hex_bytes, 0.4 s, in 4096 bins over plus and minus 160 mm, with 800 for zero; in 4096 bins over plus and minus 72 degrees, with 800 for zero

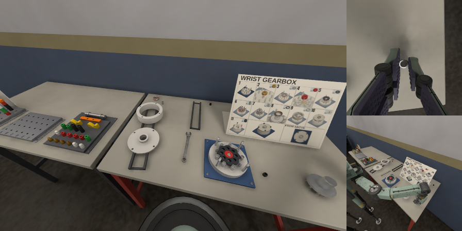R 676 442 131, 0 100 0, 92 0 -38, 11. Base. Head 12 42. Camera 488, 0 67 74, 100 0 0

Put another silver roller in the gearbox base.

7BB4A85507F98037CDFF4800800800800800
